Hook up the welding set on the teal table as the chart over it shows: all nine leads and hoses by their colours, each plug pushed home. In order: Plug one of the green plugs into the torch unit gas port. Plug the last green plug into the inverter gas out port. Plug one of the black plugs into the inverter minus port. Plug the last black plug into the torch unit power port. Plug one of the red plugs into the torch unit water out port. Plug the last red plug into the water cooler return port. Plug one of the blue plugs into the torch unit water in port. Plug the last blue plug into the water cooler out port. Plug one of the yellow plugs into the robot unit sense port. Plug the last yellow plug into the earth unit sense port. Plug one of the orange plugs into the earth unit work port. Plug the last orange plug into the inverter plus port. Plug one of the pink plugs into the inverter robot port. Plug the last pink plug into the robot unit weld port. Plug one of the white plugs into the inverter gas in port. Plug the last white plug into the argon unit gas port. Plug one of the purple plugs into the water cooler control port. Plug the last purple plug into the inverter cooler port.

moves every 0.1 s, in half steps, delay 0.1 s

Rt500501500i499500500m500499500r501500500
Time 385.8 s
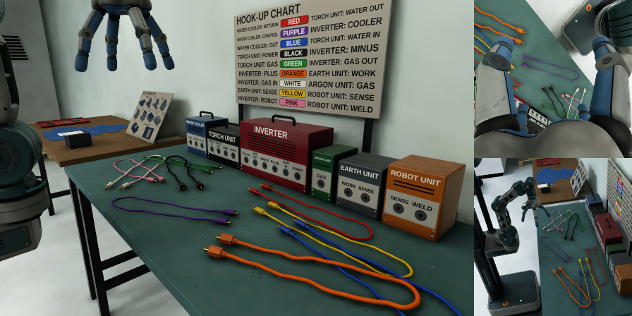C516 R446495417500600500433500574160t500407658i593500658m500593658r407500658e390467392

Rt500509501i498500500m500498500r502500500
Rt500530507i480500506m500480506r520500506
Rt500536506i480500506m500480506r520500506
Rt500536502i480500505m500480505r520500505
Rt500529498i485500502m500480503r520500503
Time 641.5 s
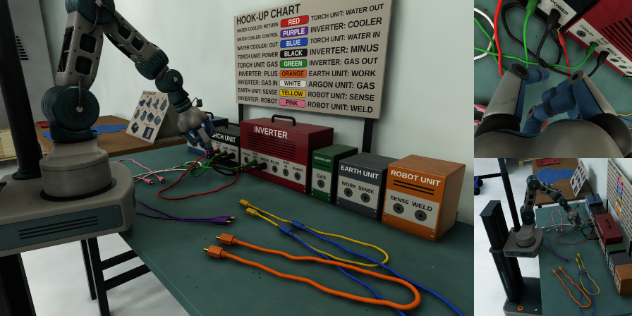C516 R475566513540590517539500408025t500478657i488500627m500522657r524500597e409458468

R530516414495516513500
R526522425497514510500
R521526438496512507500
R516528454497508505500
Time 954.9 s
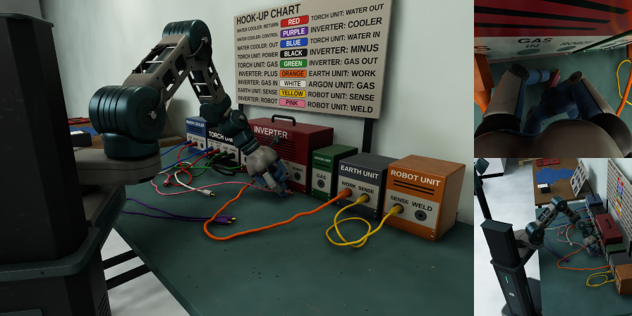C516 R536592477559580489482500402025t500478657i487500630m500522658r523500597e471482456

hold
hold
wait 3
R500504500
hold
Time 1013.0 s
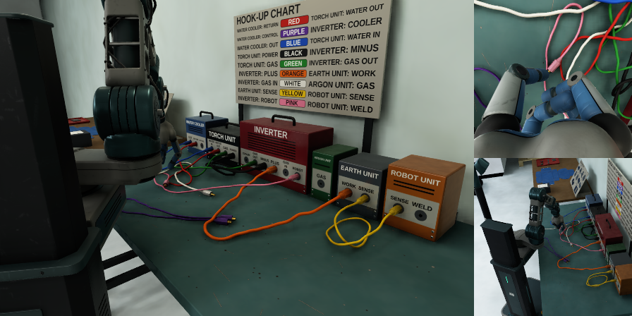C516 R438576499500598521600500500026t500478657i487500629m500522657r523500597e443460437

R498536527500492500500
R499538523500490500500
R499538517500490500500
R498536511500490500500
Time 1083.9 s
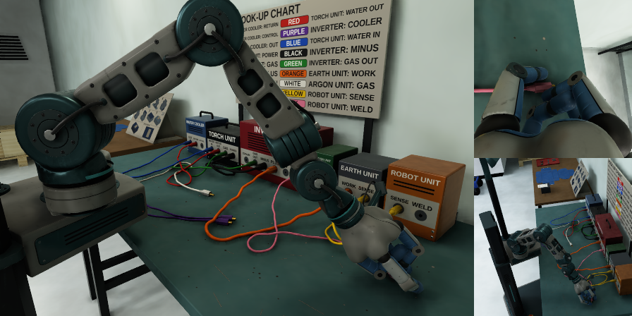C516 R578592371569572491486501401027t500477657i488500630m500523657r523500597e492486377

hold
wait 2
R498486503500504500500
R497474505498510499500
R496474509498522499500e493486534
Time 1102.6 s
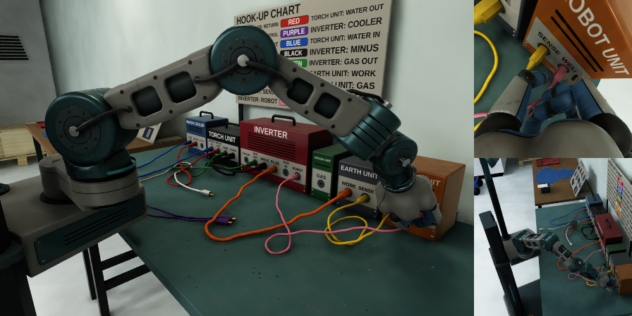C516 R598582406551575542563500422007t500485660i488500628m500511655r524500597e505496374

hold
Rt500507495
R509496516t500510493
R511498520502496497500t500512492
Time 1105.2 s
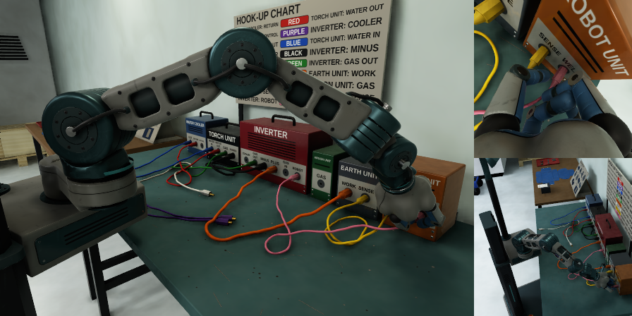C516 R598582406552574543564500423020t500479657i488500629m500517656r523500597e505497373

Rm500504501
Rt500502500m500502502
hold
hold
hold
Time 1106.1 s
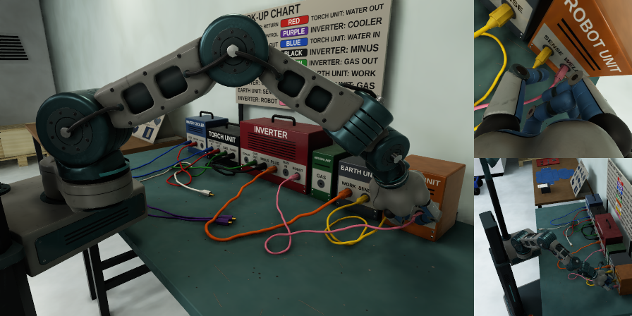C516 R593578405552574543564499423026t500478658i488500629m500523657r523500597e501493372

R412458500
R404460504e422438492
R401466506e421446494
R403470506
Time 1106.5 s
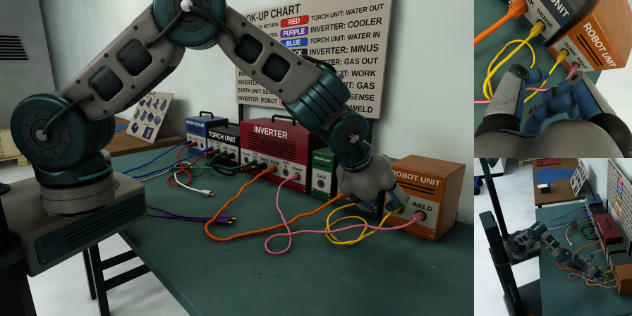C516 R575569405552574543564499423026t500478658i488500629m500523657r523500597e487479370

R412472507
R421474508e443452502
R434480508e456458504
R448486505
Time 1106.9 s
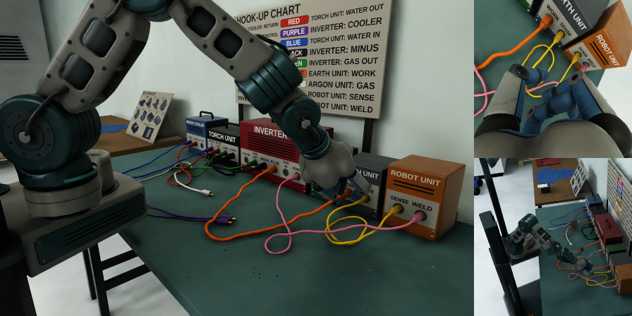C516 R556563407552574543564499423026t500478658i488500629m500523657r523500597e470467370

R470488501
R488490499
hold
hold
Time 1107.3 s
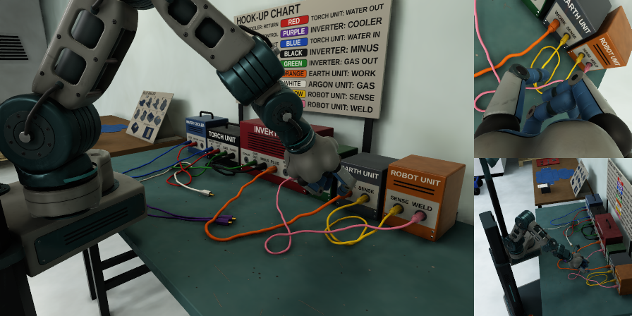C516 R552561407552574543564499423026t500478658i488500629m500523657r523500597e467465370

hold
hold
Re508494503
hold
hold
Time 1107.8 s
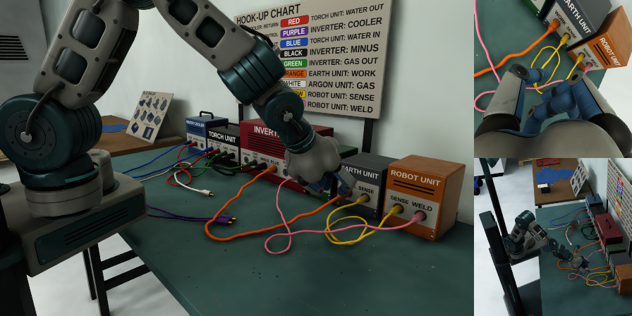C516 R552561407552574543564500423026t500478658i488500629m500523657r523500597e468464371

hold
hold
hold
R499506502
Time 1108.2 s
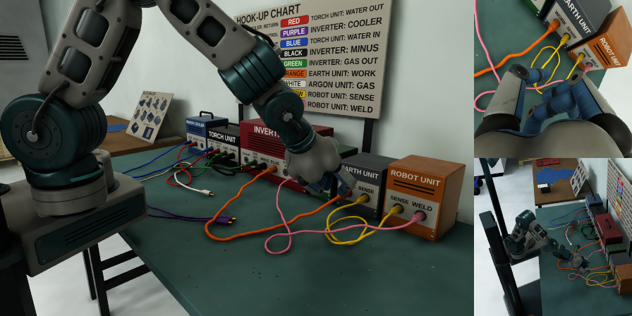C516 R552561407552574543564500423026t500478658i488500629m500523657r523500597e468464371

B500500504
B500500513
B500500526
R500494503 B500500537
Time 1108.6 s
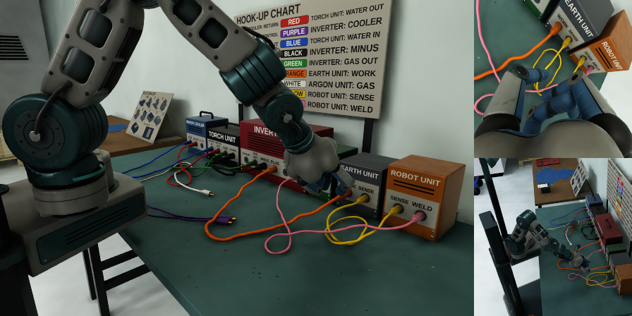C516 R551562410551574544566500425026t500478658i488500629m500523657r523500597e469464372

B500500546
B500500554
B500500562
R500500503 B500500568
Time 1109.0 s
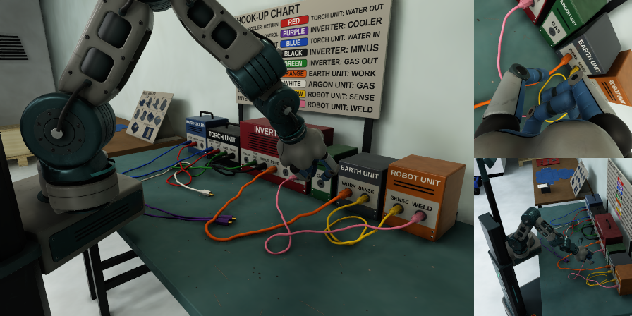C516 R548561432543574551576500436026t500478658i488500629m500523657r523500597e471464380

B500500573
B500500577
B500500579
B500500579
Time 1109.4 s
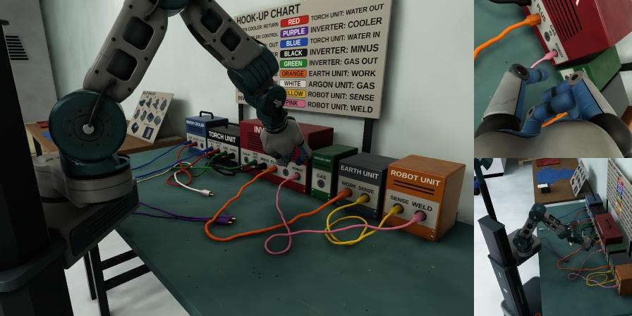C516 R534561466529574561590500457026t500478658i488500629m500523657r523500597e473464399

B500500579
B500500577
B500500572
B500500566
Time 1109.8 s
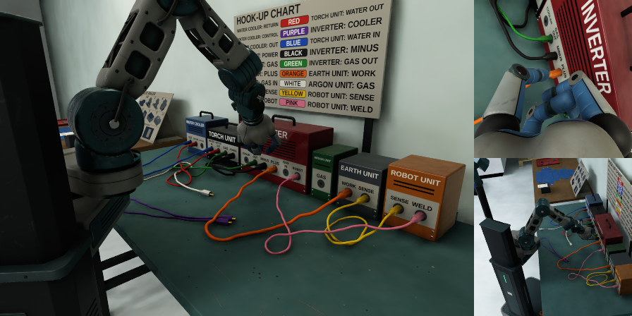C516 R514561494514574566598500479026t500478658i488500629m500523657r523500597e470464414

B500500560
B500500552
B500500543
R502500498 B500500533
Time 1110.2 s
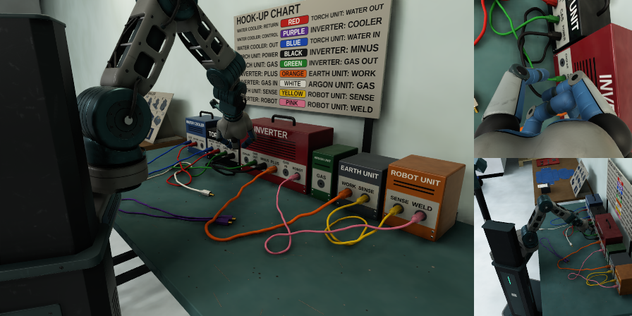C516 R499561508505574567600500493026t500478658i488500629m500523657r523500597e468464422

B500500523
B500500512
R502504498
hold
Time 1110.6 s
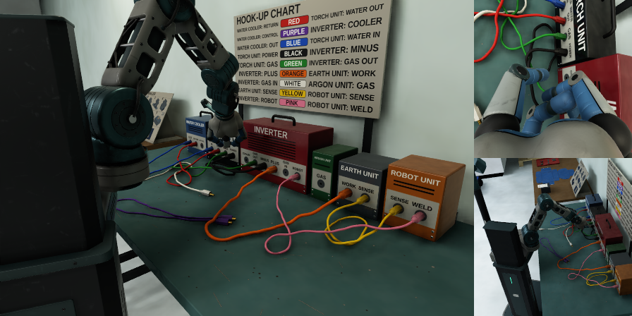C516 R492562513501574567600500500026t500478658i488500629m500523657r523500597e466464426

hold
hold
hold
E492500
E469500
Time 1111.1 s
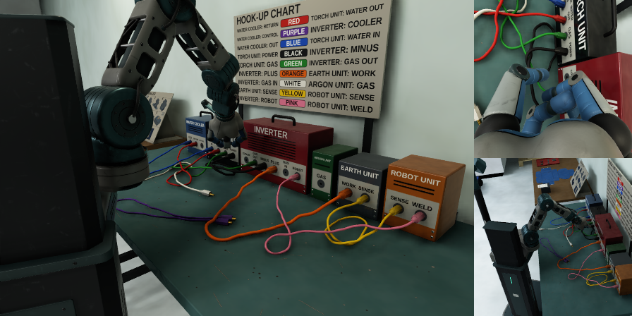C516 R493562513501574567600500499026t500478658i488500629m500523657r523500597e466464426

E436500
E404500
E384500
E380500
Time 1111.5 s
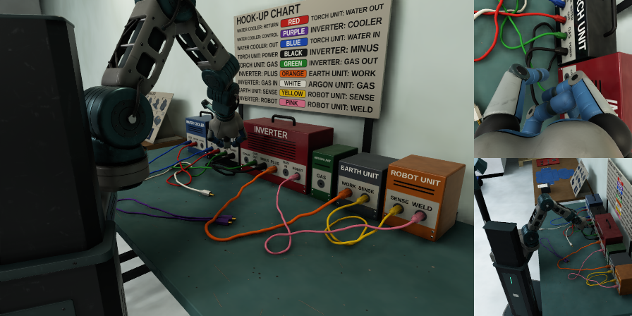C516 R493562513501574567600500499026t500478658i488500629m500523657r523500597e466464426

R498494501 E395500
E426500
hold
hold
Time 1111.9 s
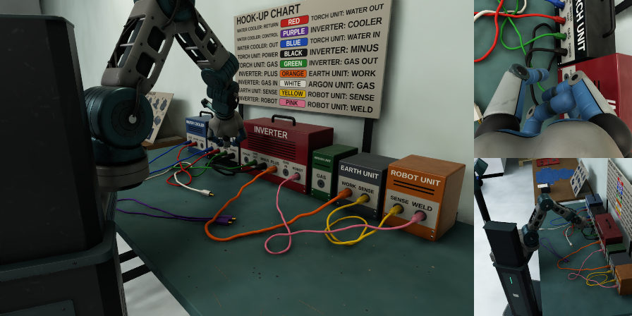C516 R492561513501574567600500499026t500478658i488500629m500523657r523500597e466464426

hold
hold
hold
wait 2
R480498498500486500500
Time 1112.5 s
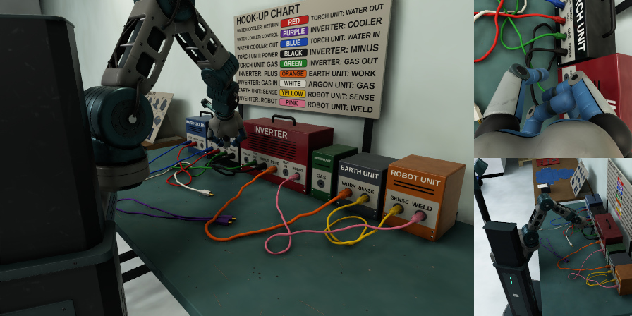C516 R492561513501574567600500499026t500478658i488500629m500523657r523500597e466464426

R460500497503472500500
R446502495503462500500
R440506495501458501500
R433508497501454501500
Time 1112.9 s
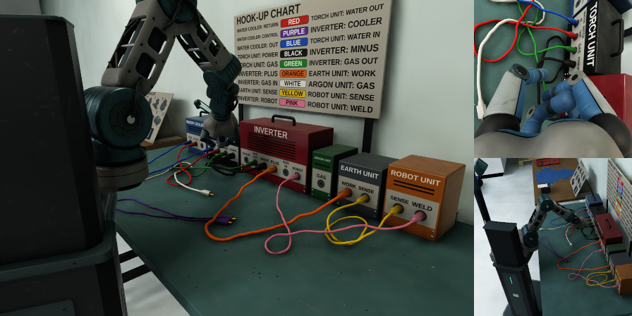C516 R483561512487573567598499520026t500478658i488500629m500523657r523500597e467464426

R429508498503450503500
R423510496503446503500
R418510496503444503500
R413512498503442503500m500500501
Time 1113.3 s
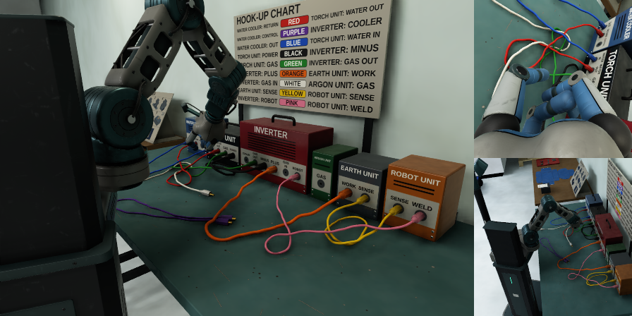C516 R468563511463572559585499553026t500478658i488500629m500523657r523500597e470467429

R411512498502438504500e513532546
R409514497502436504500
R406514497502436504500
R405516498502438504500
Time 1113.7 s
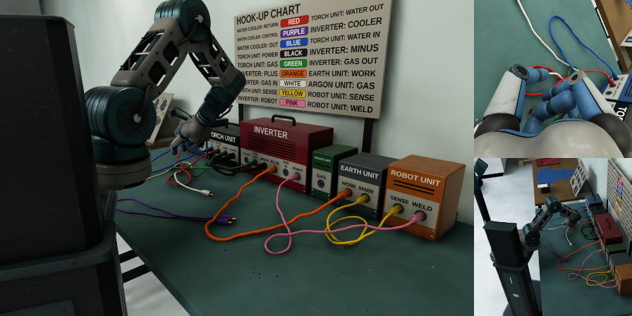C516 R446566510437570535549500587026t500478658i488500629m500523658r523500597e472474442

R406518500502438504500
R408518498500440503500
R411518498499440504500
R413518498499442504500e472542582
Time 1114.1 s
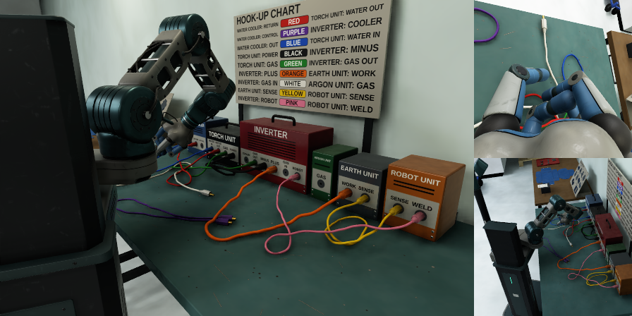C516 R429569509427568509512500599026t500478658i488500629m500523658r523500597e470479454

R419520498499446504500
R423520496500452503500
R428522497500454503500
R436524497500458503500
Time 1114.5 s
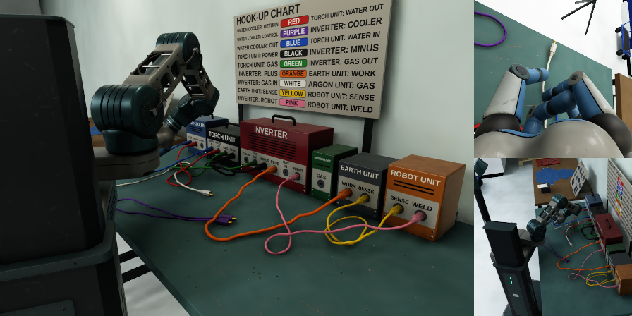C516 R412573507428566481474500597026t500478658i488500629m500523658r523500597e463487471

R445526496499462501500
R454526494499472501500
R466526493499482501500
R481516494500490500500
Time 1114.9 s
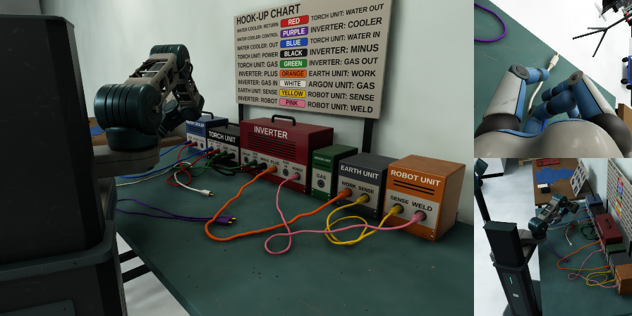C516 R401579506434565462451500587026t500478658i488500629m500523658r523500597e453494485

hold
R500504500500500500500
R500500500
hold
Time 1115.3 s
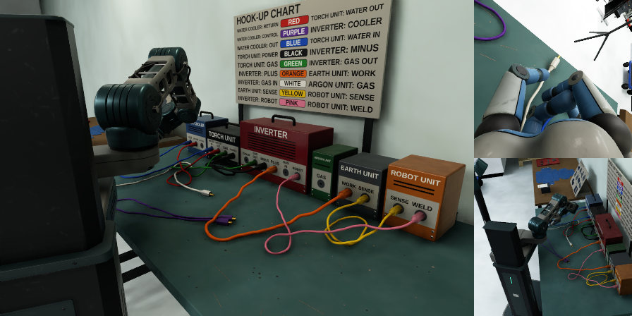C516 R400580505434565461449500586026t500478658i488500629m500523658r523500597e452495486

R491500495
R478506486
R468512479
R462516477500502500500e481502486
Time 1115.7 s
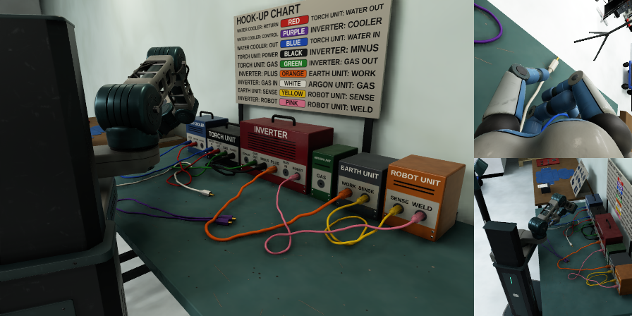C516 R397581504434565461449500586026t500478658i488500629m500523658r523500597e451494485

R460520475
R463522475500502500500
R468522479500502500500
R473524482
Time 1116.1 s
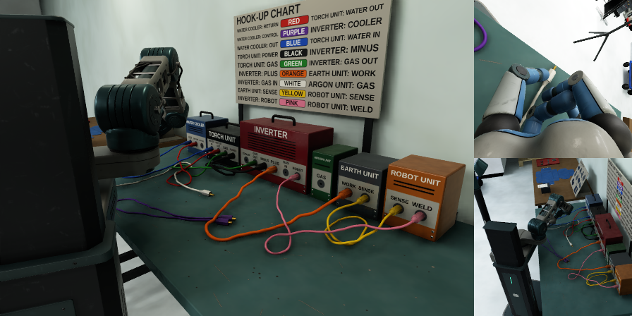C516 R388586498434565462450500587026t500478658i488500629m500523658r523500597e446495483

R479522487
R485522490500502500500
R491520495
R496518496
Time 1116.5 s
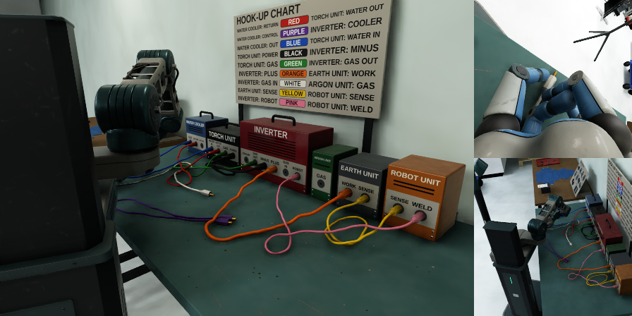C516 R385590496434565462451500587026t500478658i488500629m500523658r523500597e444497483

R497512500
R500506500
R500502500
hold
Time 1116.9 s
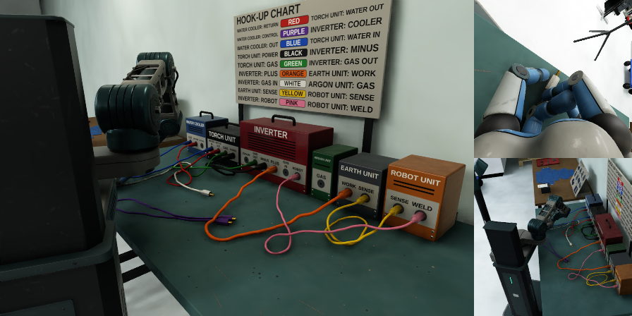C516 R385592496433565463451500587026t500478658i488500629m500523658r524500597e443498484

hold
R500502500
R500504500
hold
hold
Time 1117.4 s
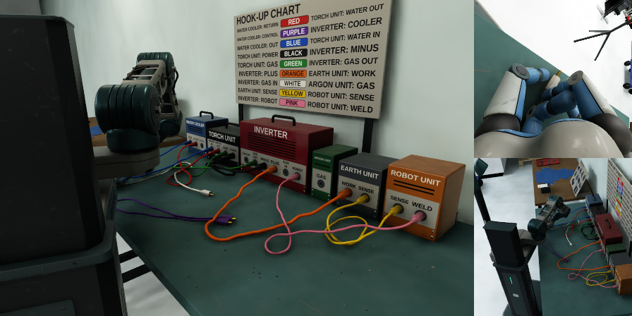C516 R385592496434565463451500587026t500478658i488500629m500523658r524500597e443498484

R500502500501500499500m500499499
R500500500501500496500
R500500500501500496500
hold
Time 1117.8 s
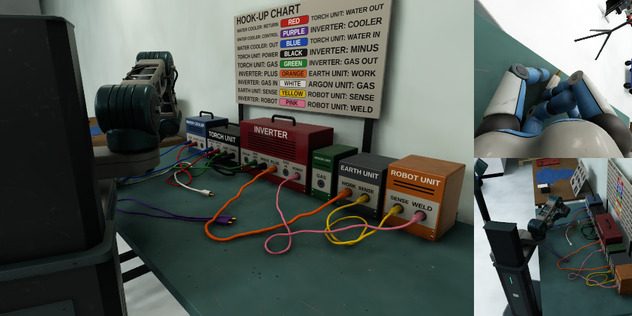C516 R385592496435566463451500587025t500478658i488500629m500522657r524500597e443497483

hold
hold
Rt500501499
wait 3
Rt500499501m500501501
hold
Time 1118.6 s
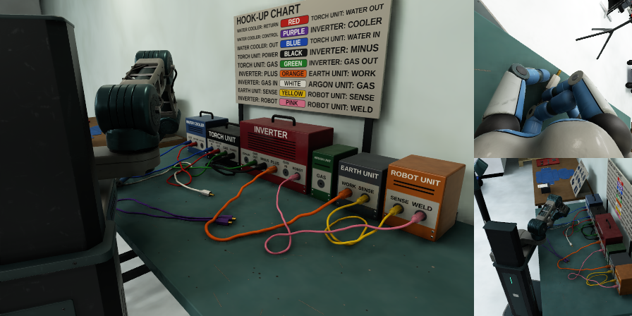C516 R385592496435567463451500587025t500478657i488500629m500522657r524500597e443497483

Rt500508500m500495500
Rt500508500m500491497
Rm500491497
Rt500504500
Rt500505499
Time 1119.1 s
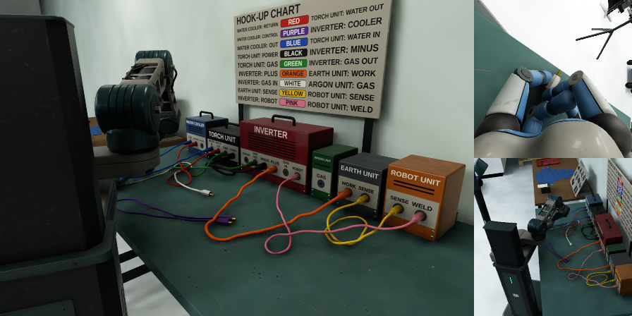C516 R385592496435567463451500587014t500484658i488500629m500517656r524500597e443497483

Rt500506499
Rt500507498
Rt500508497
Rt500507495
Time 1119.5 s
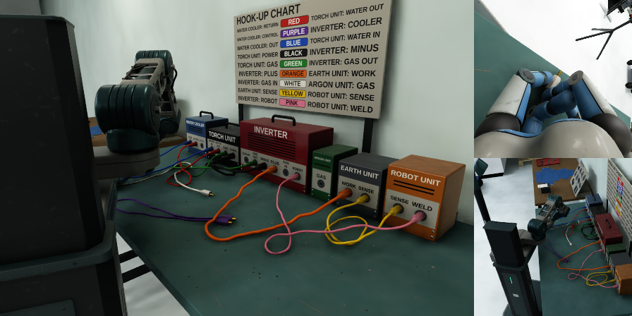C516 R385592496435567463451501587013t500486659i488500629m500518657r524500597e443497483

hold
hold
Rt500498500
Rt500498501
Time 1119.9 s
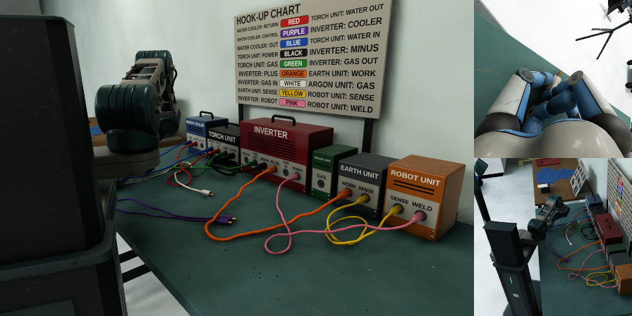C516 R385592496435567463451500587012t500487657i488500629m500518657r524500597e443497483

Rt500498501
Rt500500501
Rt500502500m500489495
Rt500504499
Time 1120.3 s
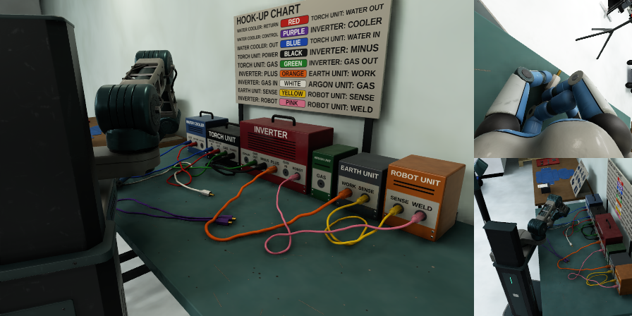C516 R385592496435567463451500587014t500484658i488500629m500517657r524500597e443497483

Rt500506498
R499502499t500507497
Rt500509496
Rt500510495
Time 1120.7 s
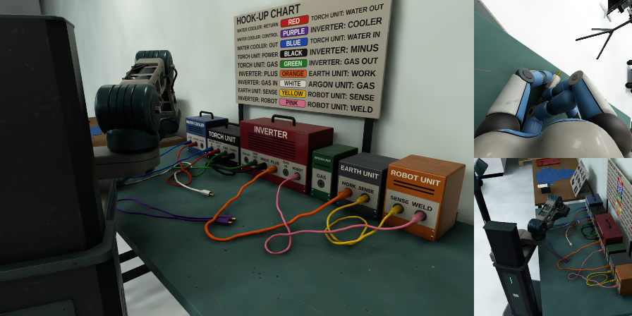C516 R385592496435567463451500587012t500485659i488500629m500516656r524500597e443497483

hold
hold
hold
hold
R503488497
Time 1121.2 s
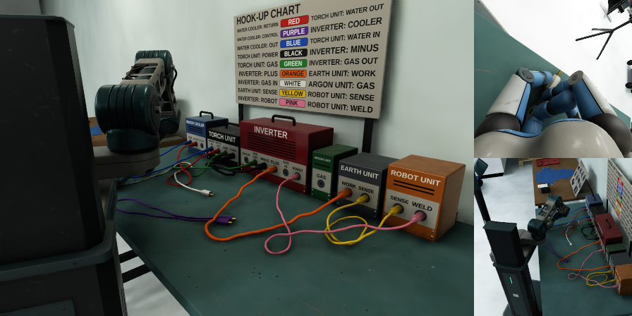C516 R385592496435567463451501587012t500486658i488500629m500516657r524500597e443497483

R509476492
R522470485503492497500
R531472477504482496500
R535478475505474494500e505482480
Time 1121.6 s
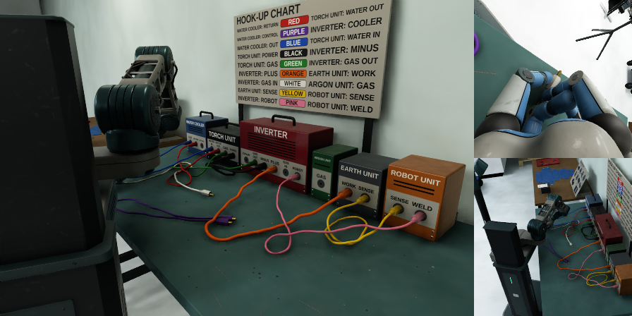C516 R387588494436567463449500586012t500486658i488500629m500517657r524500597e444493480

R538484472505468491500e498486482
R540488474506466490500e495484482
R538492472508466491500e492484482
R541494472509466492500e494484473
